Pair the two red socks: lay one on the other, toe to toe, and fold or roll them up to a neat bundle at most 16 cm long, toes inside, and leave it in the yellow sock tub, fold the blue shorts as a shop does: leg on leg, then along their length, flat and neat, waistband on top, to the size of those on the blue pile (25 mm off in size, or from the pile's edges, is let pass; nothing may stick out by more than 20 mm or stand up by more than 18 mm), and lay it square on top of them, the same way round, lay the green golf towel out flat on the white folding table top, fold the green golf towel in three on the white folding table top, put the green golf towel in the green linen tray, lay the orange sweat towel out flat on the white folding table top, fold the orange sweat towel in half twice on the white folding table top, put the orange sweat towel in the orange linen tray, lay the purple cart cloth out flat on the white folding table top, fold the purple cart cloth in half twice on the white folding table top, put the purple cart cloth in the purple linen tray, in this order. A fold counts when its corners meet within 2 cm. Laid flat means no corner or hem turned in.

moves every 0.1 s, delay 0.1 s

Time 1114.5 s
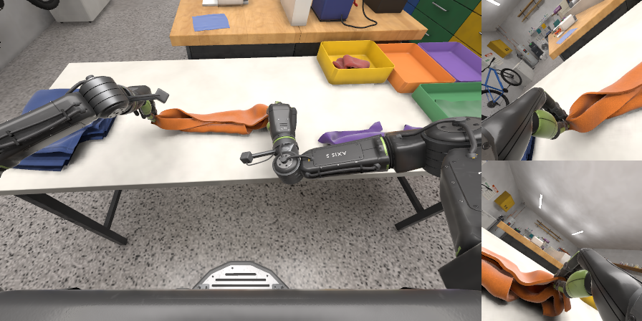C555 R526607372498559581499419559000t516538626i523551626m503550626r488547622l473549609e595566305 L435605369498598518512518402000t515463625i521450626m504452625r487453621l472451609e384565281 E500555

R503471499494499500500e509476500 L501475500501500500500
R503467500493499499500e511474498 L500471500502500501500e499489503
R503465500492500499500e510474497 L499469500502500501500
R503462500493500500500e508472497 L498466500502500500500
R503464499493500500500e508473497 L498468498501500500500
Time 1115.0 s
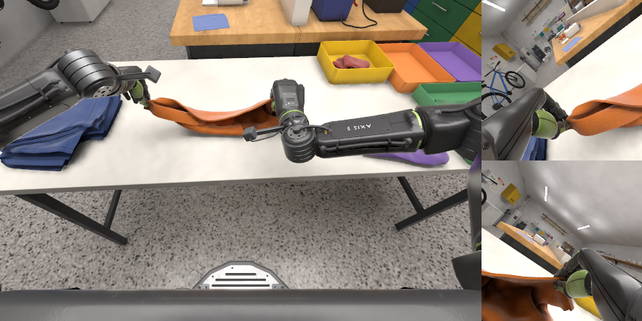C555 R527591372498568573498427568000t516538626i523551626m503549625r488547622l473549609e600554304 L434591370497598521512521403000t515463625i521450626m504452625r487453621l472451609e383560282 E500555

R503465499492500500500e506474495 L497467498502500500500e500493501
R503463500492500500500e505473495 L496464499e499490500
R504465499493500499500e505475494 L495466497502501500500e498488500
R504463499493500500500e503474494 L494463498503501501500
R504465499492500500500e502476494 L494466498502501501500
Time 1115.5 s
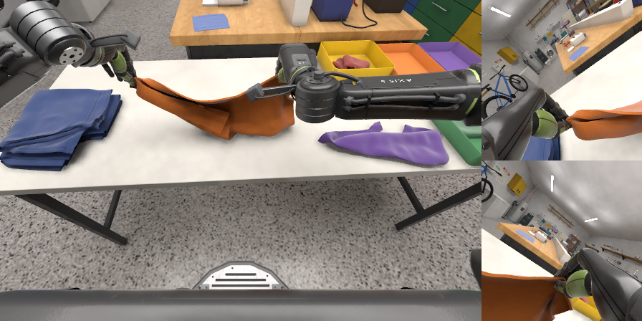C555 R529572372498578563497437578000t516538626i523551626m503549625r488547622l473549609e604539302 L432572369497597524511524404000t515463625i521450626m504452625r487453621l472451609e382553282 E500555

R503463500493500500500e501476494 L494463499503502500500
R503466500493500500500e499478494 L495466499502502500500
R502465500493500500500e498478495 L496465498503502500500
R502464500493500500500e496479495 L497465498503502500500
R502464500493500500500e495480496 L497466499504501501500
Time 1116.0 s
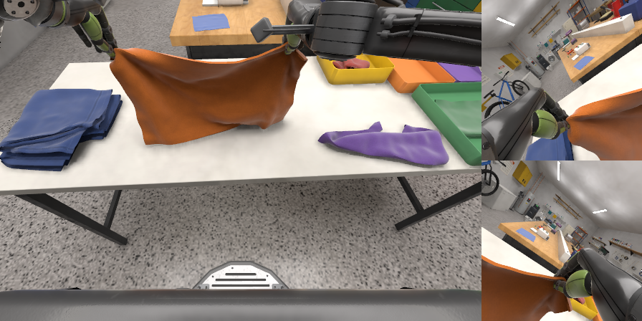C555 R530554372498586551497449586000t516538626i523551626m503549625r488547622l473549609e604527298 L429554369498596529508529405000t515463625i521450625m504452625r487453621l472451609e382548282 E500555

R502465500493500499500e494482497 L498466498504502501500
R502464500494500499500e493482497 L497464498504502500500
R502469500495500500500e493485497 L498469499504502500500
R502473499496500500500 L499474499504502500500
R502480499497500500500 L500481498503501500500
